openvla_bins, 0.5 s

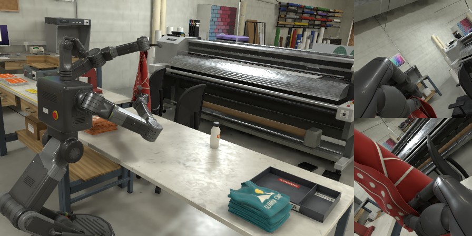R -267 -153 2122, -62 -22 75, 78 -15 61, 0, tips 16 39 124, 23 51 126, 4 49 126, -13 47 122, -27 49 109. L -208 -457 2078, -11 38 92, 2 92 -38, 0, tips 12 -39 124, 21 -49 125, 3 -51 126, -13 -47 122, -28 -49 109. Base. Camera 778, 6 -95 -31

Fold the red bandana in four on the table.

153 128 106 97 128 102 0 127 128 129 128 128 128 128 128 128 128 128 128 128 128 128 128 128 131 125 144 133 0 128 128 128 128 128 128 128 128 128 128 128 128 128 128 128 128 128 128
